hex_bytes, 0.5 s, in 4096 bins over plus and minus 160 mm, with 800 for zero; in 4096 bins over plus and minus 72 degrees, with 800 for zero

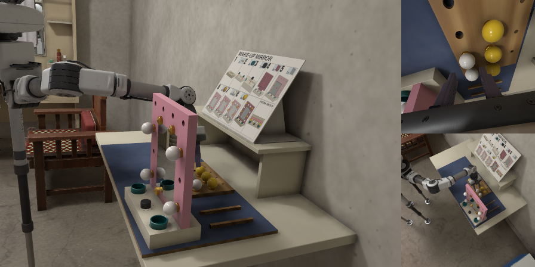R -2 412 1027, 17 91 -38, 93 -3 36, 41. Base. Camera 501, 2 28 96, 100 -7 0

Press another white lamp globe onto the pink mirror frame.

80382F85C8187FA7DA9F8800800800
